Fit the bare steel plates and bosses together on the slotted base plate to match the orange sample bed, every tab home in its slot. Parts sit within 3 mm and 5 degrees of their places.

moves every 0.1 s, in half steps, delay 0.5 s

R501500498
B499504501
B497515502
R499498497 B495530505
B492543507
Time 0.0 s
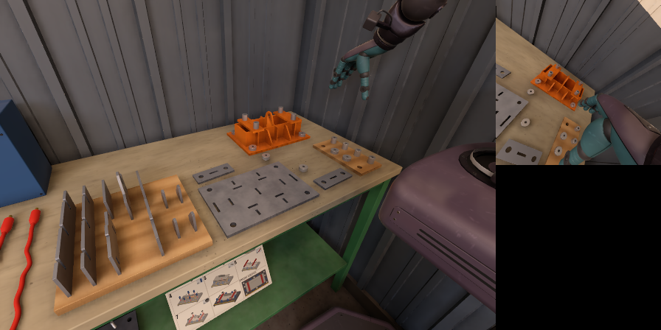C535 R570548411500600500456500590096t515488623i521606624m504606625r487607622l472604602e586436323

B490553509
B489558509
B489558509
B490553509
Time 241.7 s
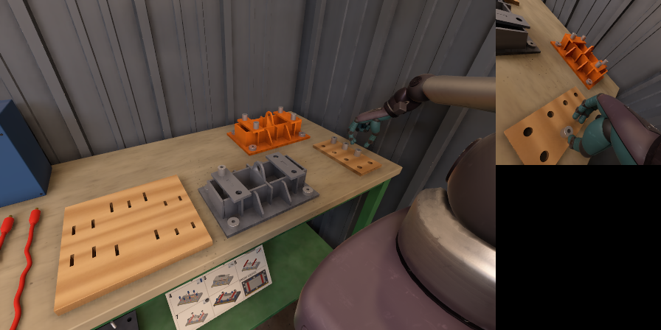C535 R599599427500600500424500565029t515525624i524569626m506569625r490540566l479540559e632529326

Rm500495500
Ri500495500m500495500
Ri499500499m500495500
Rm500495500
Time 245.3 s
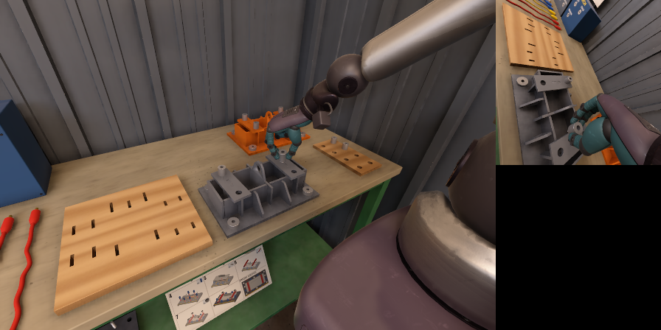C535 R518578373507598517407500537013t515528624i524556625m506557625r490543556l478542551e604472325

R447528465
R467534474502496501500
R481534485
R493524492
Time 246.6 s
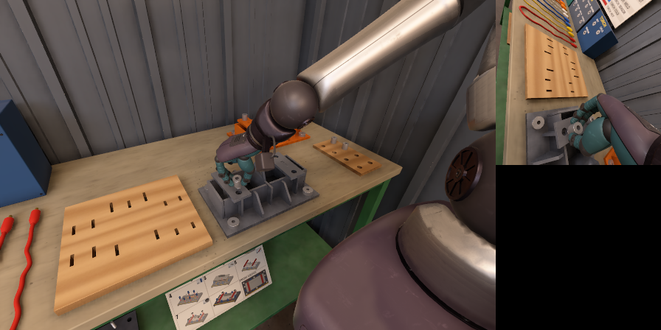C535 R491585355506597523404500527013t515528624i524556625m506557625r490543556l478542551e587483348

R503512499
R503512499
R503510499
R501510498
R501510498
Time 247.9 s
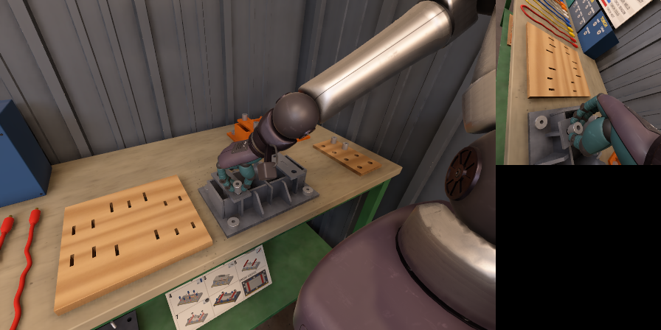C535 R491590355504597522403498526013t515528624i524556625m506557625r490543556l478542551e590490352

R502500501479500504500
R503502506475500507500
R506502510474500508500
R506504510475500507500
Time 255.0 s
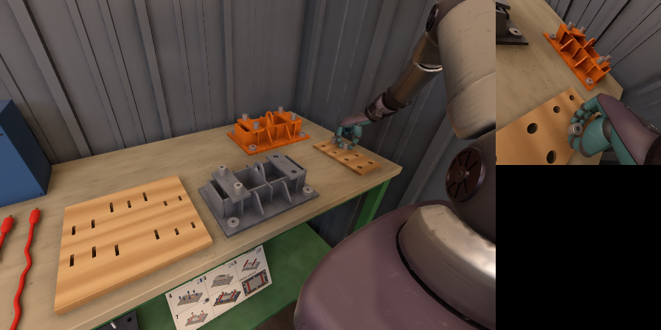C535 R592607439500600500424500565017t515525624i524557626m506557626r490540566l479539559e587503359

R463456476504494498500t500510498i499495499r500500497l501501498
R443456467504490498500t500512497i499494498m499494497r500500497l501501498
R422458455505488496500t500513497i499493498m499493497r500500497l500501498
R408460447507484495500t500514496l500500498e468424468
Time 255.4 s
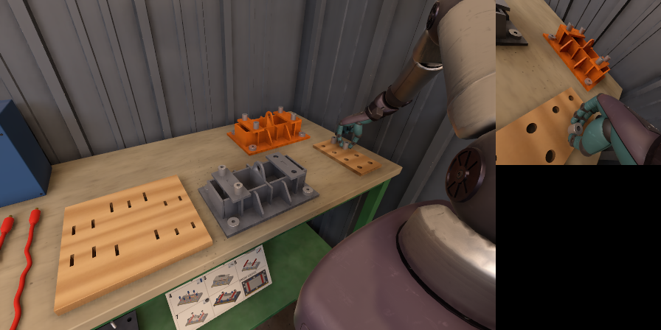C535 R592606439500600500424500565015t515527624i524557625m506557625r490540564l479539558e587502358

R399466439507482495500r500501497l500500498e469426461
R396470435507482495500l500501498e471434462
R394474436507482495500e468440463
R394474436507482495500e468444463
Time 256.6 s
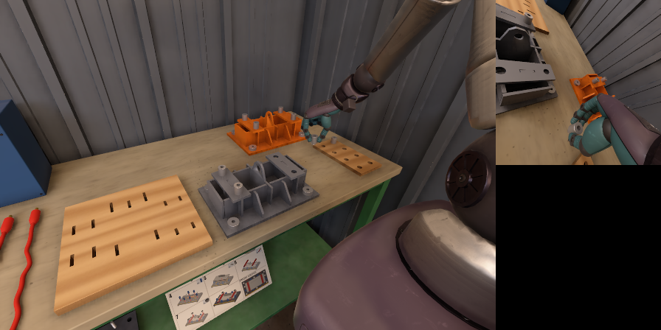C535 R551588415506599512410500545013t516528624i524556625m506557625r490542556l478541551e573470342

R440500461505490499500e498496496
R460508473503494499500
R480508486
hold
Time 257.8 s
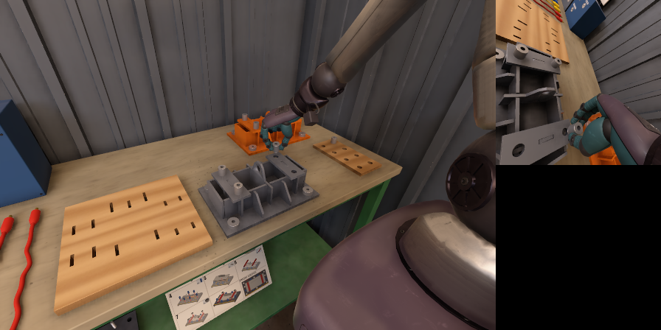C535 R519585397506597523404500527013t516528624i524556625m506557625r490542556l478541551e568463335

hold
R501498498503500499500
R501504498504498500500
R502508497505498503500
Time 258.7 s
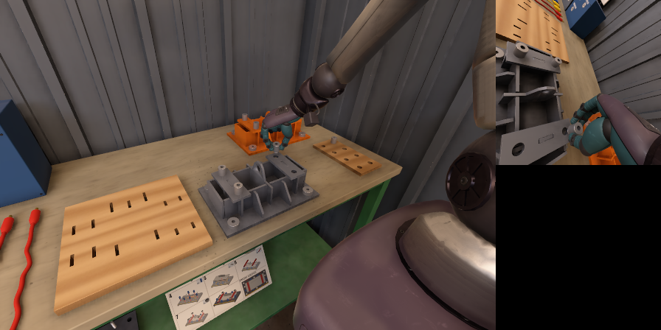C535 R519585397506597524404500527013t515528624i524556625m506557625r490543556l478541551e569463336

R501510498
R500506496
R499504495
R500502493
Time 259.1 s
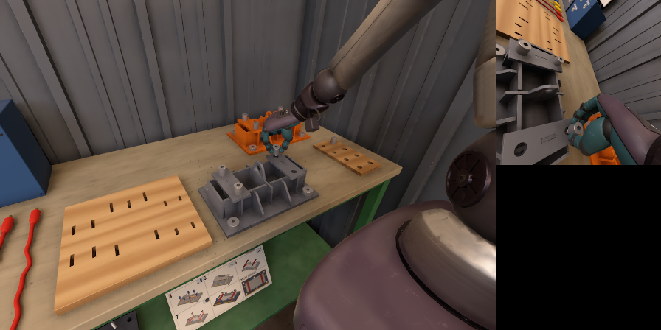C535 R519588397505597525403498526013t515528624i524556625m506557625r490543556l478541551e573466338

R500500493
R501500491
R500500493497500501500
R500500496489500503500
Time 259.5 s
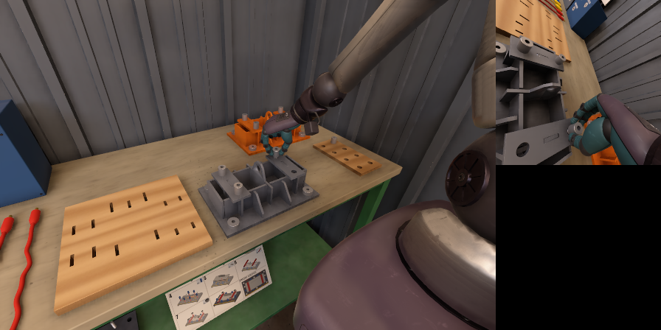C535 R519590397505597525403498526013t515528624i524556625m506557625r490543556l478541551e575467339

R499500502481500505500
R501500505475500507500
R504502509473500507500
R506504510475500507500
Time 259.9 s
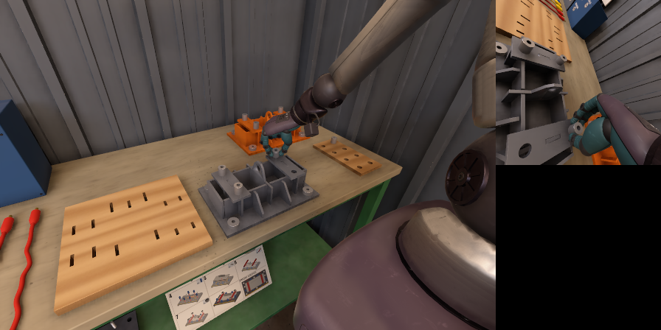C535 R519590396505597525403498526013t515528624i524556625m506557625r490543556l478541551e576468339

R506506510479500504500
R503504506486500504500
Rt501513496m500492496
hold
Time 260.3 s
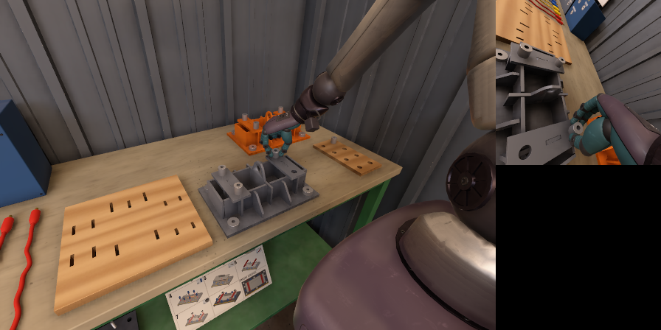C535 R519590396502599516404498526013t514528624i524556625m506557625r490543556l478541551e568466340

hold
Rt501511497i499495498m500493497
R503500499501502498500t500505499i499498499m500497499
Rt500499500i500501500m500501500
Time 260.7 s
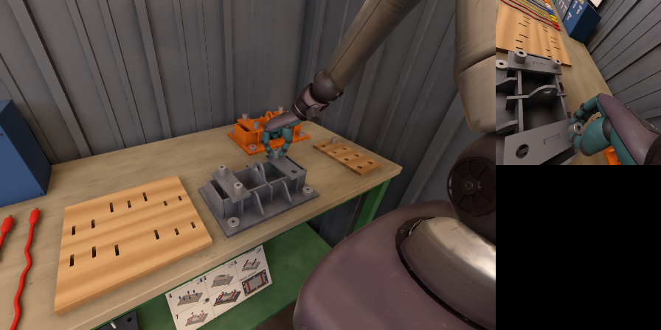C535 R519591398499600503404498526013t514528624i524556625m506557625r490543556l478541551e562468343

R503496499t500497500i500503500m500503500
R501482498502500501500t500496500i500505500m500505500
R501466498t500499500i500506500m500505500r500499501l500499501
R506456501t500496500i500509500m500509500r500499502
R514454508500502500500t501500500r500499504l500499503
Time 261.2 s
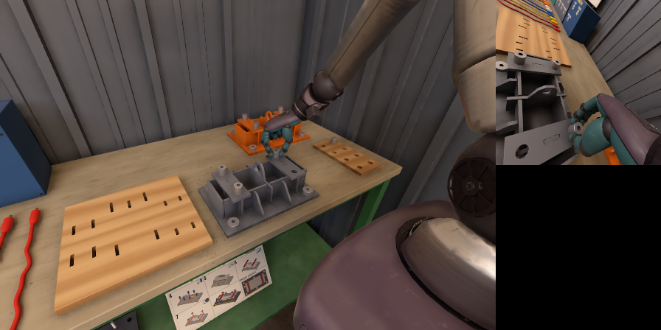C535 R519591398499600502404498526014t515527624i524556625m506557625r490543556l478541551e562469343

R527464520500504500500i500505500e505490487
R543476534500508500500t500502500r500499506l501499506e513500498
R564492549498512499500l501499504e518514513
R578504561498514499500r500499505l500500503e521524524
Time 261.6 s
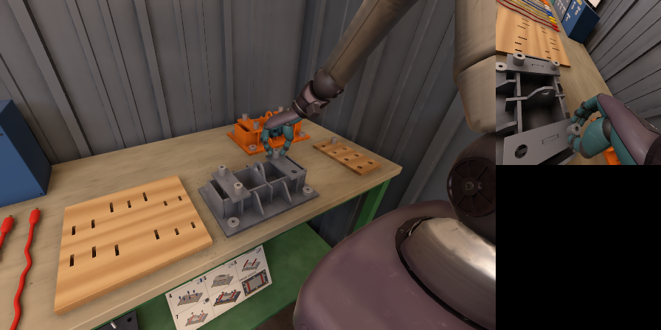C535 R520589398499600502404498527022t514524624i524561625m506562625r490542556l478541551e562467342

R589514570498516499500r500500502l500500502e525534533
R593520575500518500500r500500502e529540538
R597524577500520500500l501500501e530546540
R598526575500518500500e530552540
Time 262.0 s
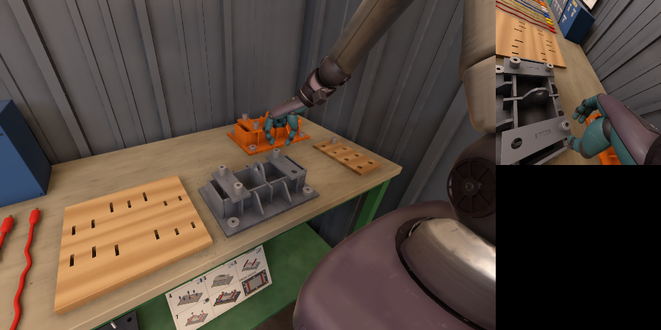C535 R524582401499600502404498529029t515524624i524568625m506569625r490541561l478540555e562465339

R598526575500518500500e530556540
R596526574500518500500e531560539
R595526576501518498500e531564539
R595528576501518498500e531570539
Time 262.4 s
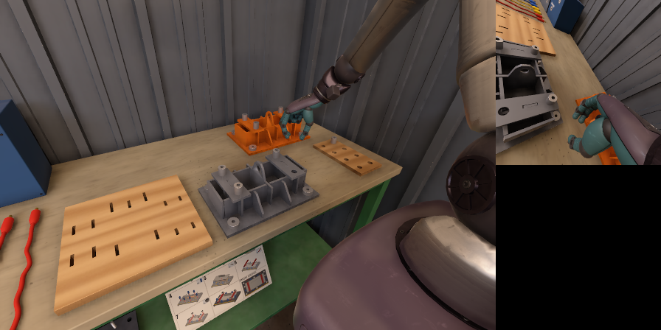C535 R538584413499600501408499538029t515525624i524569625m506569625r490540566l478539559e566470344

R595528576501520498500e531576539
R594528573500518500500e532584537
R588526567500518500500e529584533
R579522559500516500500e528582528
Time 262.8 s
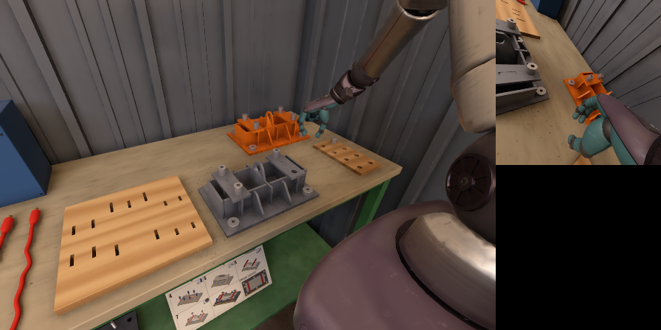C535 R556589427499600501412499548029t515525624i524569625m506569625r490540566l479539559e572479351

R559516546500512500500
R540510530501508498500
R521504516
hold
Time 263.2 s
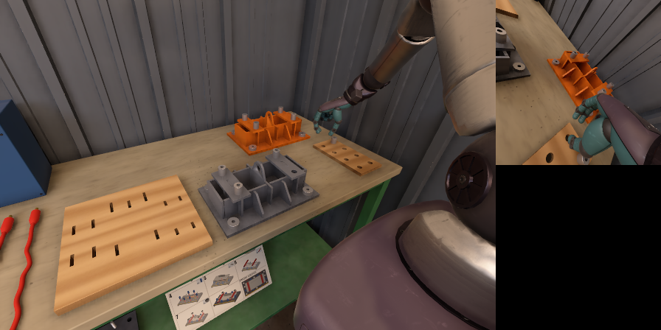C535 R573594441500600500419500558029t515525624i524569625m506569625r490540566l479539559e577493358

hold
hold
R499498497
hold
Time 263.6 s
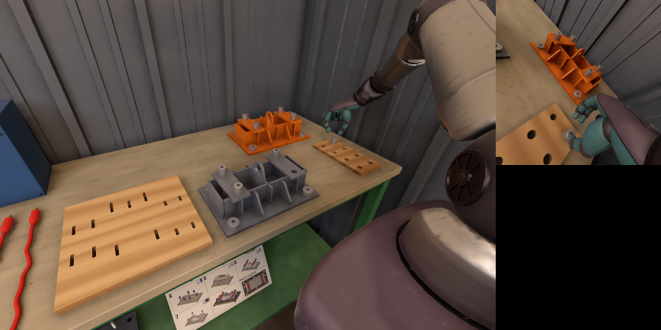C535 R585598450500600499423500564029t515525624i524569625m506569625r490540566l479539559e581506362

hold
hold
R498496496
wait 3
R499510497
R499522497
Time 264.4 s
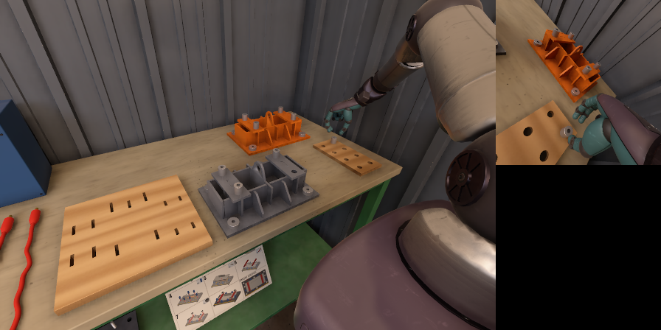C535 R586598451500600500424500565029t515525624i524569625m506569625r490540566l479539559e581507362

R499536497
R499542497t500504500i500496500m500495500
R499538497
R499528497t500504500i500496500m500495500
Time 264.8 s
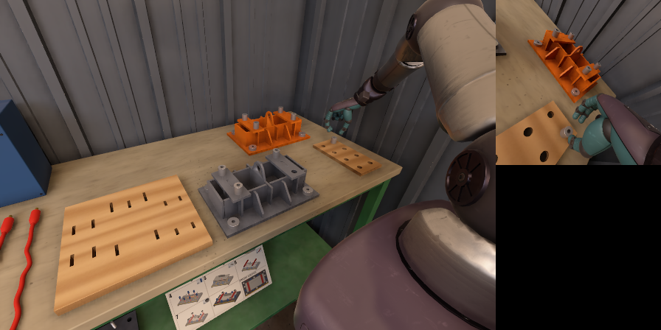C535 R585598451500600500424500565029t515525624i524569625m506569625r490540566l479539559e581506362

R499516497t500498500i500496500m500495500
Ri500496500m500495500
Ri500496500m500495500
Ri500496500m500495500
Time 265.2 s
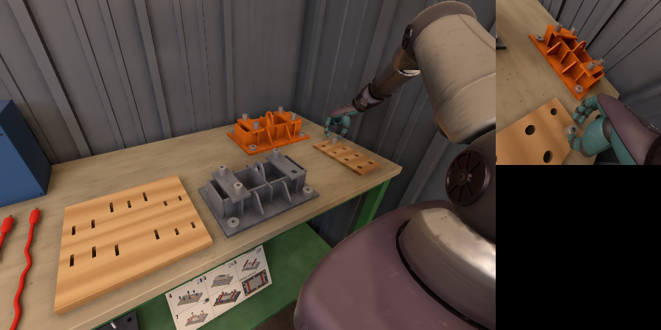C535 R585604451500600500424500565025t515526624i524566625m506566625r490540566l479539559e582510363

Ri500496500m500494499
Ri500496500m500497499
Ri500496500m500500499
R499494497i499495500m500501500
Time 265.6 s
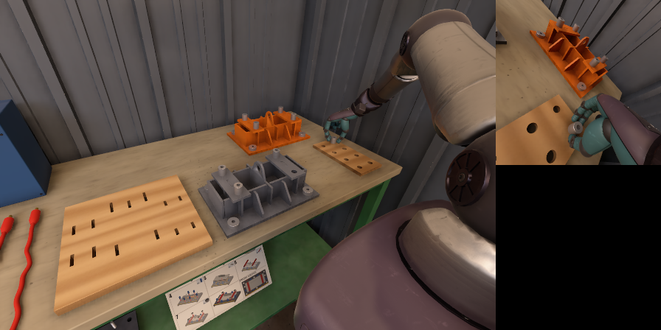C535 R585608451500600500424500565020t515526624i524561625m506560626r490540566l479539559e582513364

R500484496t501506499i499499499m500497499r500500499
R499470495t501511498i498497498m500494498r500500497l500500498
R492458486500498500500t501508499i499499499m500496499
R482452476503496499500t500508499i499497499r500500497l501500497e496440484
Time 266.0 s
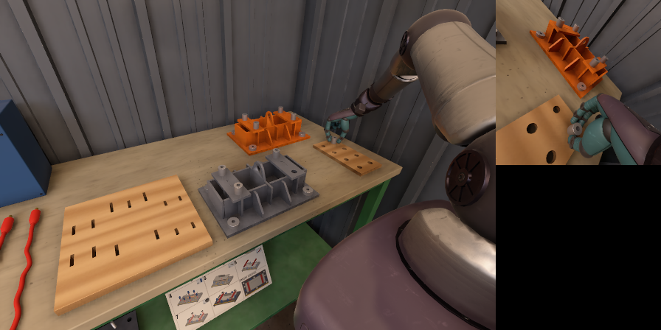C535 R585607451500600500424500565017t515524624i524557625m506556625r490540566l479539559e582513364

R466452455504492498500t500509498i499496498m499495498r500500497e492418474
R452454435505490496500t500510497i499494498m499494497r500500497l501501498e488402465
R438458416505486496500t500511497r500500497l500500498
R429462403506484494500t500513497i499494498m500493497r500500497l500500498
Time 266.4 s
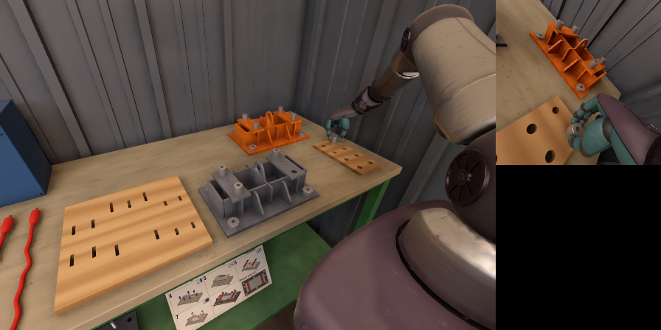C535 R585605451500600500424500565015t515526624i523557625m507556625r490540564l479539558e582511363

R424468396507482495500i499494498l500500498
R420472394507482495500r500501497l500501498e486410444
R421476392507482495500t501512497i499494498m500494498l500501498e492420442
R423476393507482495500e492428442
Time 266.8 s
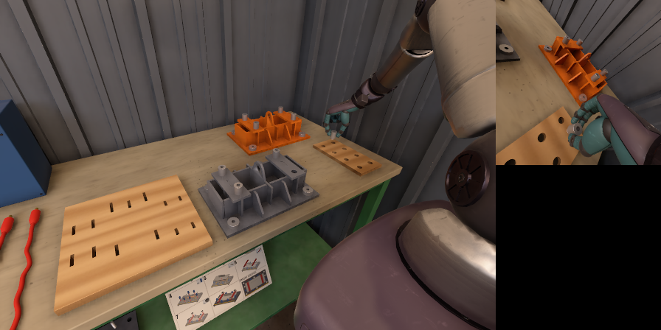C535 R579597443502600502421500561014t515527624i523557625m506556625r490540561l479540555e580498359

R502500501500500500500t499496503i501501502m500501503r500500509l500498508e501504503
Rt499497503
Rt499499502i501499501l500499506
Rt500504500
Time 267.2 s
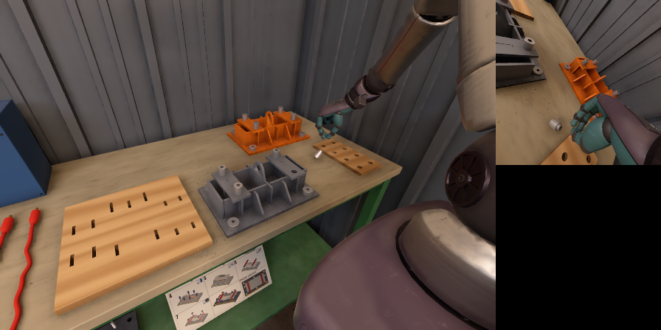C535 R566591425505600508415500552000t515538622i523551623m506549623r490540558l479540552e577480350

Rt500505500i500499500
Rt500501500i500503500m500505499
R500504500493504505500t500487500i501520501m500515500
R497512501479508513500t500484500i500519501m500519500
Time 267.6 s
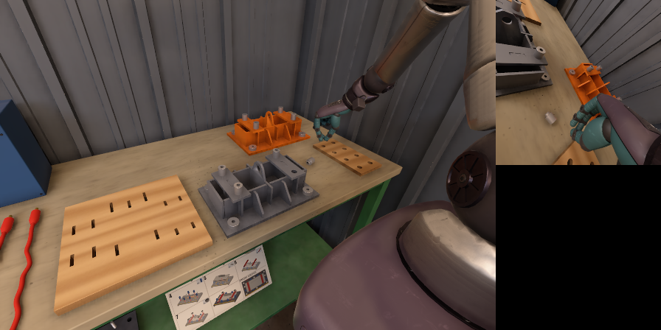C535 R564591423505599509414500551000t515536624i523552625m506550626r490540565l478539559e577476346

R496518502470510520500i500514500
R495520501466512522500
R497520501466512522500
R496520500466512522500t500499500
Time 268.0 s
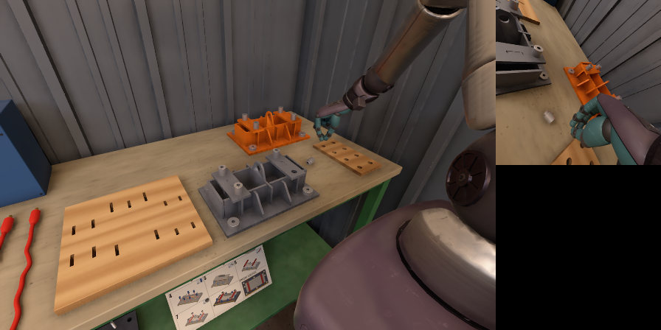C535 R564591423505600508414500551000t515539624i524552625m506553625r490541566l478539560e577476347

R496522500467512525500
R496522500467512525500
R496524500469512526500
R496524500469512526500
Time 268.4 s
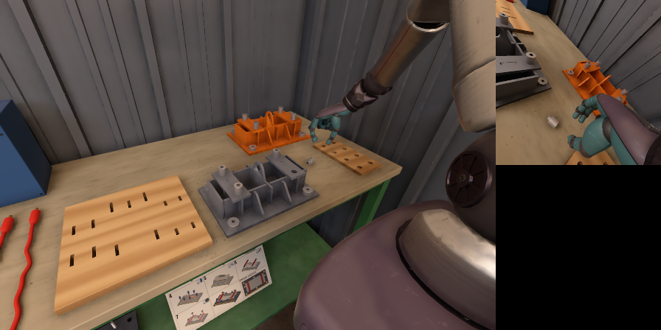C535 R563594423493599491418500557031t515524624i524570625m506570625r490541566l478539560e576482352

R496524500470512529500e530578520
R496524500470512529500e531582518
R496524500471512527500
R495522497472510525500
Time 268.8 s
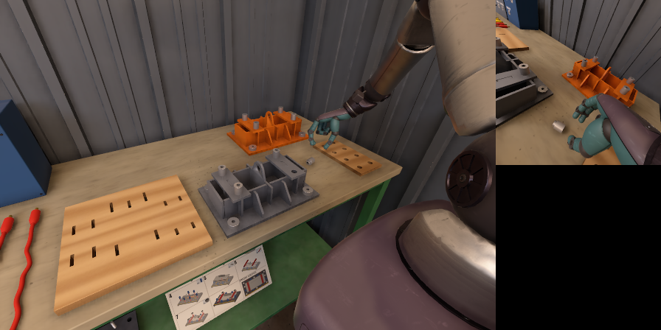C535 R562598423478593472422500563031t515524624i524570625m506570625r490541566l478539560e577493358

R495516497479508520500
hold
R499502497
hold
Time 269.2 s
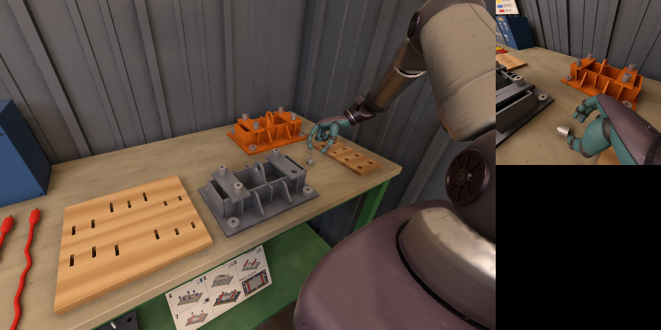C535 R561602423460581457427500568031t515524624i524570625m506570625r490541566l478539560e582506362

hold
hold
hold
Rt500498501i499503501m500498499
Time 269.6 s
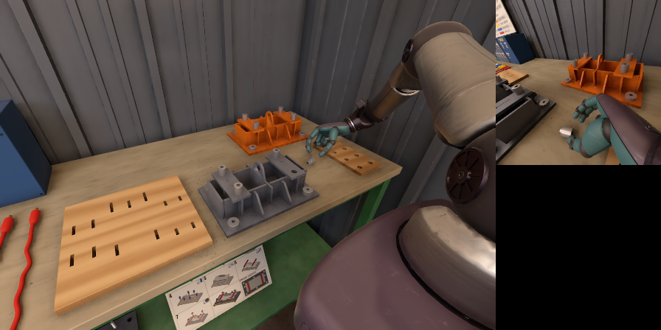C535 R560605422450571450430500571031t515524624i524570625m506570625r490541566l478539560e585517363

Rt500489502i498513502m499487491
Rt500477501i496525501m499478475
Rt500470499i495529498m500477461
Rt500476497i494521496m502488462
Rt500486497i495510497m501497477
Rm500500490
hold
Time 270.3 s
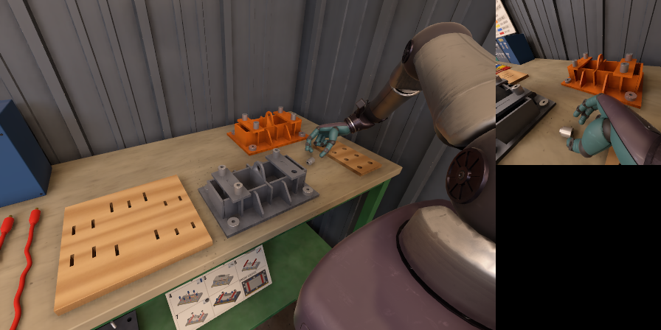C535 R560605422450571450430500571038t515517626i523579627m505561619r490541566l478539560e585518363

hold
hold
hold
hold
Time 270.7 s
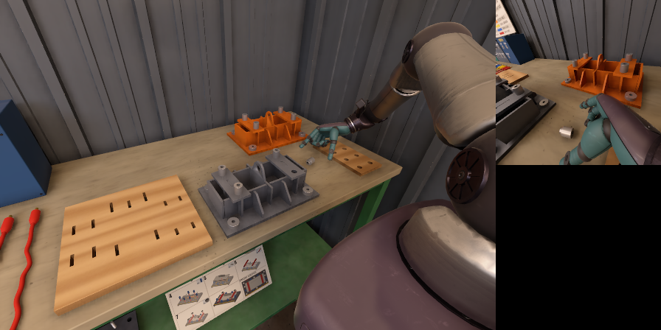C535 R560605422450571450430500571070t515489623i516604624m506544576r490541566l478539560e585518363

Rt500514502i500493502
Rt500518502i500489502
Ri500488501
Rt500511500i500489500
Rt500511500i500490500
Rt500513500i499489500
Rt500511500i499490500
Rt500509500i500489500
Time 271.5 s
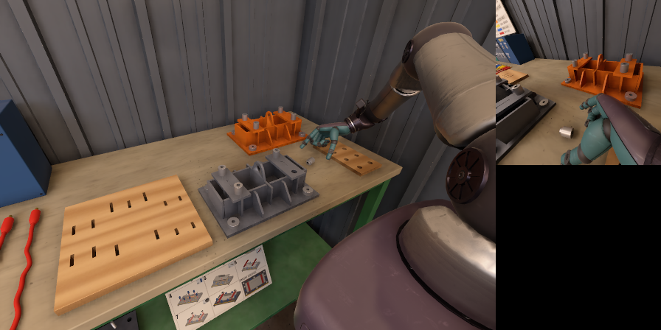C535 R560605423450571450430500571056t515499625i515598626m506544575r490541566l478539560e585518363

Rt500498500i500499500
Rt501504499i501493499m500500498r500500499l501500499
Rt500499500i500497500m500500499r500499500l501500500
Rt500505499i500494499r500500499
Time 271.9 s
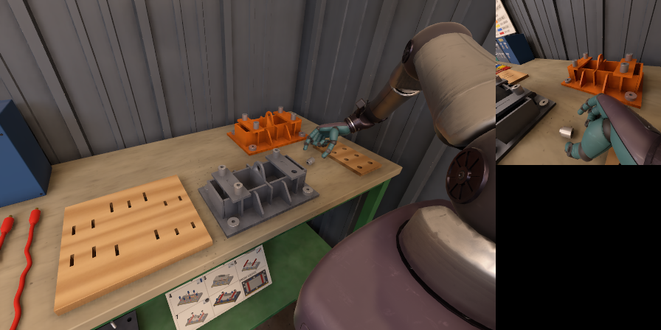C535 R560605422450571450430500571034t515514625i515584626m506544575r490541566l478539560e585518363

Rt500499500i500499500m500500501r499500500
Rt500505499i500495499
Rt500499500i500499500
Rt500504499i500496499m500500499r500500499l500500499
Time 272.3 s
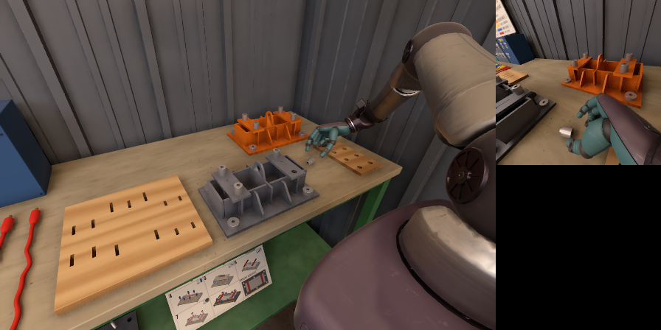C535 R560605422450571450430500571025t515520625i515576626m506544574r490541566l479539559e585518363

R498500496t500499500i500501500m500501500r501500500l500501500
R492508491500502500500t500504500i500497500m500500499r500500499l500500499
R488518484500504500500t501507499i501493499m500500497r500500497l500500498
R484524479500506500500t500499501i500501501m500500499r500500499l501500500
R482526478m500500502r500500502l500500501
R484524479502504501500i499504501m500500502r500500502
R488522481500504500500t500505500i500495500m500500502l500500501
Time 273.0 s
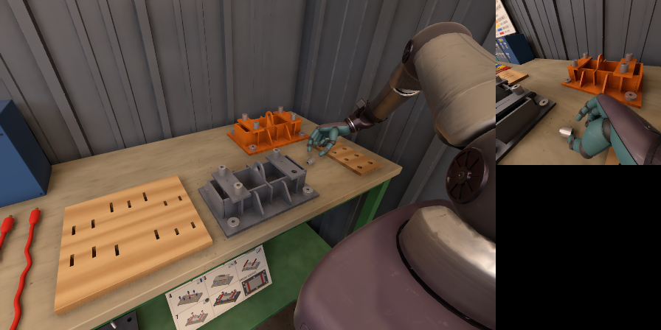C535 R560605422450571450430500571017t515524624i515569625m506543573r490540565l479539559e585518363

Ri500494500
R497504494t500506500i500494500
Rt499505500i500494500
Rt499502500i500494500
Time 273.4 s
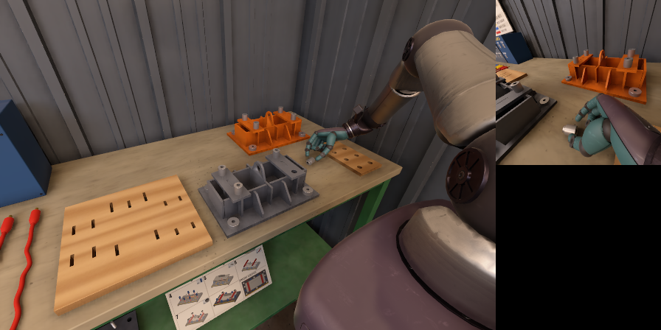C535 R557609420448571451432500573016t515525624i516569626m506543572r490540565l479539559e585517363

Rt499503499i500496499
Rt500507497i501492497m500500498r500500499l500500499
Rt501512496i502489496m500500497r500500497l501500497
Rm500500497
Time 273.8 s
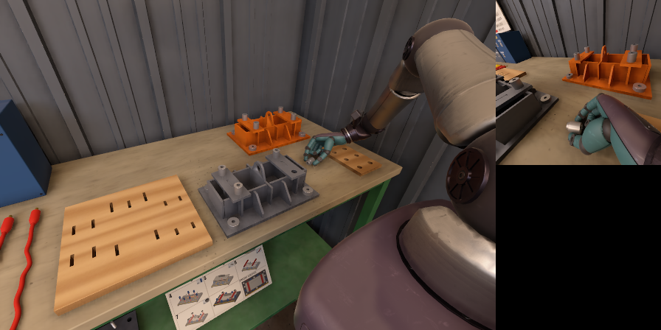C535 R556612418447570452433500574010t516529625i516565626m506543574r490540566l479539559e584516363

Rt500508498i501494498m500500497r500500497l501501497
R499500497502500501500t499505499i500496499m500500497r500500497
Rm500500497l500500498
Rt500506499m500500497r500501498l500501498
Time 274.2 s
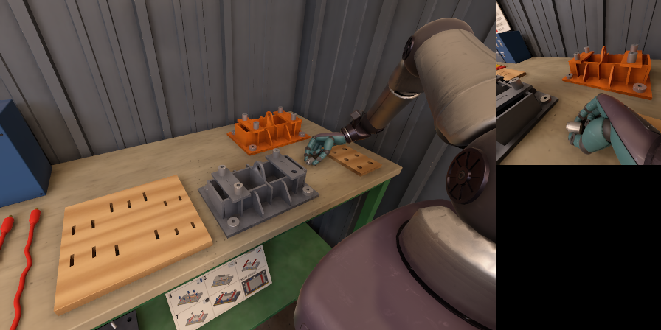C535 R555612418447571452433500574008t516529625i515562626m506543574r490540565l479539559e584516363

Rt500507498i501494498m500500497
R499498497t500509498i501492498m500500497r500501498l500501498
R499496497t500510497i501491497r500501498
R499492497m500501498r500501498l500501498
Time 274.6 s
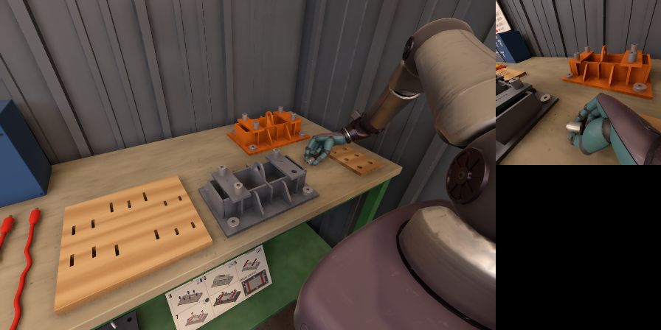C535 R556612418447571453433500574008t516530624i516562625m506544569r490540561l479540555e584516363

R499488497t500506499i501495499m500501498
R499484497t500505499m500501500l501500500
R499482497m500500501r499500501l500499501
R498478499502498497500m500499502l500499502
R497472498509494489500t501505499e491462495
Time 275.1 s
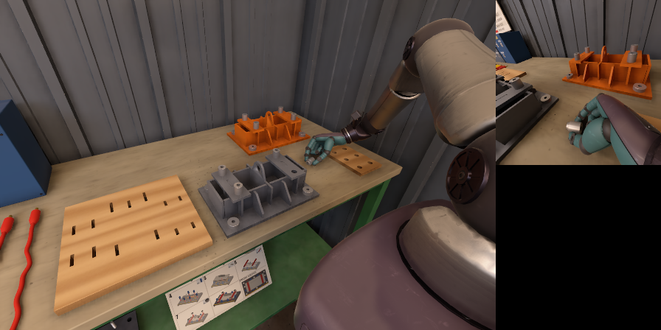C535 R556612418447571453433500574008t516530624i515562625m507544565r490541558l479541553e585516363

R493470496519486479500e483442490
R492474493534478469500t501506499m500500501r500500501
R492480491544470461500t501507498i501493498r501500500
R490484490550468457500t501509498i501491498m500501499r500501499l501500499
